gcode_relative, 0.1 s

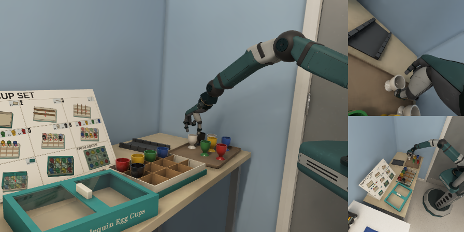R 699 366 85, 6 -8 -99, 80 60 0, 35, tips 15 13 124, 15 81 125, 7 43 74. Base. Camera -521 615 354, 98 -13 -16, -12 -99 6

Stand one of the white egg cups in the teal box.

G91 G1 X-0.4 Y0.2 Z-5.8 A0.0 B0.0 C0.0 S35.2
